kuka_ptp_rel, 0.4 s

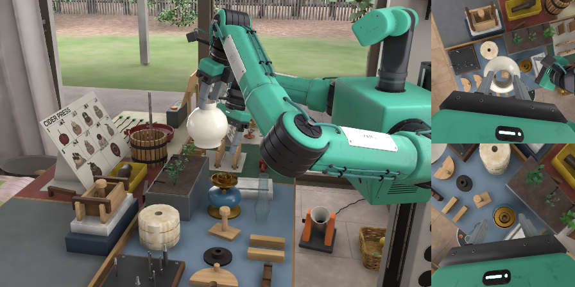R joints 93 42 -76 125 -94 93 46, 499 -123 1039, 27 12 -96, 58 -81 7, 70. L joints 105 21 -65 95 95 -102 -145, 562 13 1222, 25 -22 -94, -67 -75 0, 46. Torso joints 579. Base. Camera 671 1086 1532, -11 -92 -37, -99 12 1

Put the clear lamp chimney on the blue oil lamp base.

R: PTP_REL {A1 -0.16, A2 -6.23, A3 -1.95, A4 11.16, A5 -3.97, A6 -0.85, A7 23.04}
L: PTP_REL {A1 0.16, A2 -0.08, A3 0.07, A4 -0.25, A5 0.10, A6 -0.13, A7 -0.11}
L: GRIP(39.9)
SET_torso({t1 -2.0})
